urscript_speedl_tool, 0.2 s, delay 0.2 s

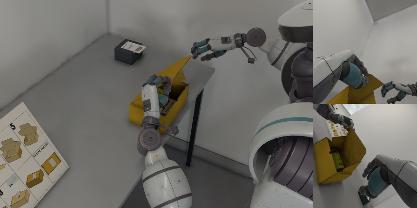R 230 809 1293, -58 75 32, -81 -51 -29, 31, tips 21 32 153, 29 84 154, 6 84 155. L 68 757 1014, 48 8 87, 54 76 -36, 0, tips 22 -49 153, 30 -66 154, 6 -66 154. Base. Camera 1810, 3 65 76, 100 -4 0

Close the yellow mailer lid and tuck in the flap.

speedl(in_tool([0.000, 0.000, 0.000, 0.00, 0.00, 0.00]), a=5) # right
rq_move(187) # right
set_thumb([0.000, 0.000, 0.000]) # right
set_index([0.000, 0.000, 0.000]) # right
set_middle([0.000, 0.000, 0.000]) # right
speedl(in_tool([0.001, 0.028, 0.001, 0.02, -0.01, 0.55]), a=5) # left
rq_move(255) # left
set_thumb([0.000, 0.000, 0.000]) # left
set_index([0.000, 0.000, 0.000]) # left
set_middle([0.000, 0.000, 0.000]) # left
set_base([0.000, 0.000, 0.00])
